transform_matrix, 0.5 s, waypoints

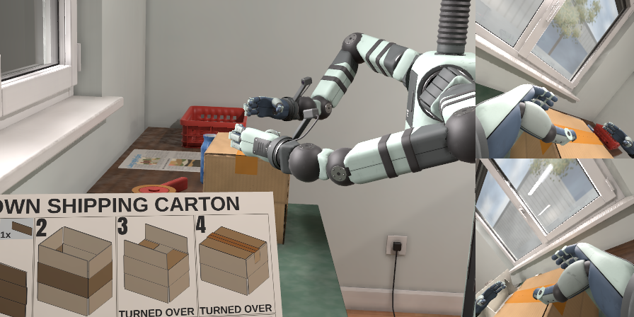R 481 -92 1015, -1 100 0, 100 1 9, 60, tips 13 3 104, 18 75 105, 3 75 105, -11 76 102. L 460 259 1015, 10 -100 0, -99 -10 -8, 60, tips 12 -3 105, 18 -75 105, 3 -76 105, -10 -76 102. Base. Camera 314 1687 1274, 13 -97 -22, -99 -14 4
right matrix: -0.093 0.996 -0.014 0.481 -0.003 0.014 1.000 -0.092 0.996 0.093 0.001 1.015; gripper: 0.060; thumb: 0.013 0.003 0.104; index: 0.018 0.075 0.105; middle: 0.003 0.075 0.105; ring: -0.011 0.076 0.102
left matrix: -0.084 -0.992 0.098 0.460 -0.006 -0.098 -0.995 0.259 0.996 -0.084 0.003 1.015; gripper: 0.060; thumb: 0.012 -0.003 0.105; index: 0.018 -0.075 0.105; middle: 0.003 -0.076 0.105; ring: -0.010 -0.076 0.102
base: 0.000 0.000 0.000

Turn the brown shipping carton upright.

right matrix: -0.092 0.996 -0.017 0.481 -0.003 0.017 1.000 -0.092 0.996 0.092 0.001 1.015; index: 0.018 0.076 0.105; middle: 0.003 0.076 0.105
left matrix: -0.083 -0.992 0.095 0.460 -0.005 -0.095 -0.995 0.259 0.997 -0.083 0.003 1.015; gripper: 0.080; thumb: 0.012 0.009 0.104; index: 0.018 -0.086 0.105; middle: 0.003 -0.087 0.105; ring: -0.010 -0.084 0.102
